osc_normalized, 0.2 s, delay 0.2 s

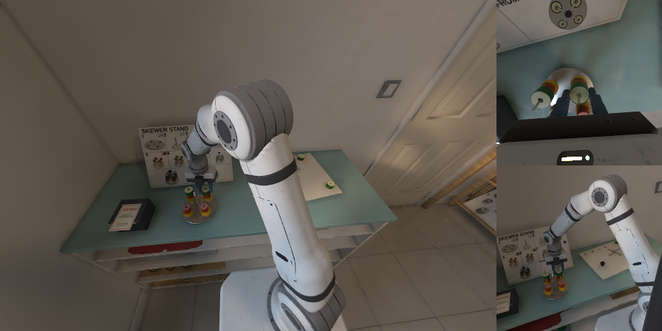R 472 287 100, 1 0 -100, -11 -99 0, 37. Base. Camera 6 143 671, 72 -6 -69, -9 -100 0

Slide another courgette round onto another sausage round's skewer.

[0.000, 0.000, 0.000, 0.000, 0.000, 0.000, 0.10, 0.000, 0.000, 0.000]
